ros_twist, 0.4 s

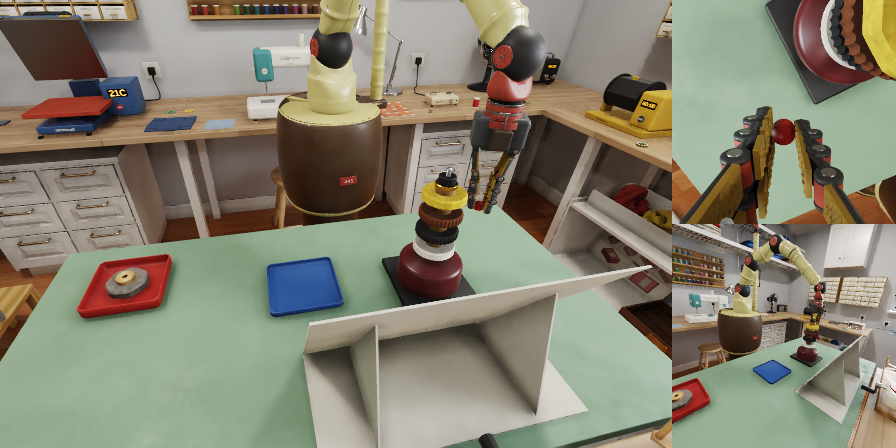R 658 118 172, 1 0 -100, -55 -84 -1, 18. Base. Camera 1150 -380 547, -77 28 -57, 33 94 0

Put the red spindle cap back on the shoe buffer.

twist: {linear: {x: 0.027, y: -0.098, z: 0.215}, angular: {x: -0.01, y: 0.00, z: 0.47}}
gripper: {position: 0.000}
cmd_vel: {linear: {x: 0.000, y: 0.000}, angular: {z: 0.000}}
